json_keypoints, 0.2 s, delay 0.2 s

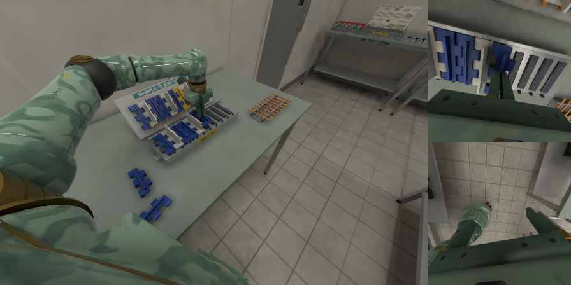R 383 -458 1100, 1 0 -100, 0 -100 0, 110. L 585 312 947, 1 -1 -100, 94 -34 1, 4. Base. Head 26 49. Camera 149 34 1340, 59 29 -75, 44 -90 0
{"right": {"points": [381.9, -457.7, 1220.2, 382.7, -392.5, 1100.3, 382.6, -522.5, 1100.1]}, "left": {"points": [584.2, 313.2, 1066.8, 596.3, 308.2, 946.9, 573.8, 316.4, 946.7]}, "base": [0.0, 0.0, 0.000], "head": [0.451, 0.848]}

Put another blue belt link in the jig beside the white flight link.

{"right": {"points": [382.1, -457.7, 1220.1, 382.8, -392.6, 1100.2, 382.7, -522.6, 1100.0]}, "left": {"points": [584.9, 314.0, 1060.8, 595.1, 309.6, 940.8, 576.3, 316.4, 940.7]}, "base": [0.1, 0.2, 0.000]}
